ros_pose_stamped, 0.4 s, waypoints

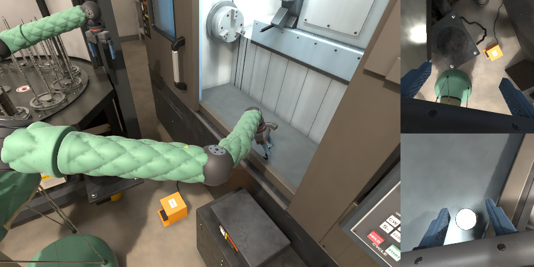R 693 -967 803, -10 -56 -82, -98 18 0, 58. L 807 -18 1146, 0 0 -100, 0 -100 0, 110. Camera -177 -833 1580, 74 20 -64, 27 -96 0
right_pose: {position: {x: 0.6934, y: -0.9668, z: 0.8030}, orientation: {x: 0.610, y: -0.734, z: 0.191, w: 0.229}}
right_gripper: {position: 0.0585}
left_pose: {position: {x: 0.8074, y: -0.0183, z: 1.1458}, orientation: {x: -1.000, y: -0.001, z: 0.001, w: 0.001}}
left_gripper: {position: 0.1100}

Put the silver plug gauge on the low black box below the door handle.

right_pose: {position: {x: 0.6922, y: -0.9698, z: 0.7984}, orientation: {x: 0.611, y: -0.732, z: 0.191, w: 0.233}}
right_gripper: {position: 0.0000}
left_pose: {position: {x: 0.8077, y: -0.0192, z: 1.1459}, orientation: {x: -1.000, y: -0.001, z: 0.000, w: 0.001}}
